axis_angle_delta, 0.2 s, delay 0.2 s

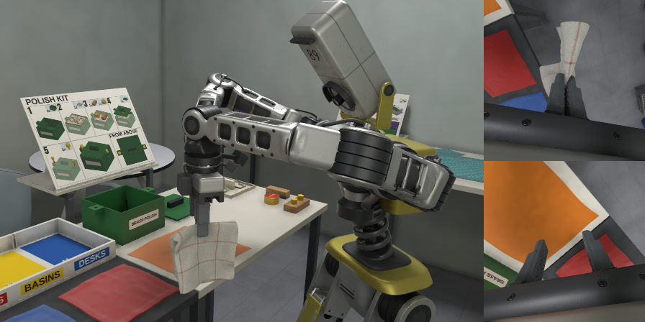R 393 -173 148, 0 1 -100, 0 100 1, 50. L 475 98 239, 0 0 -100, 1 100 0, 3. Base. Camera 740 874 610, -39 -88 -27, -92 39 4

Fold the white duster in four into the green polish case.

right position: 0.0 -0.1 0.0; rotation: 0.03 0.04 -1.00 0.5
left position: 0.1 -0.1 0.0; gripper: 0.0
base: 0.1 0.0 -11.3
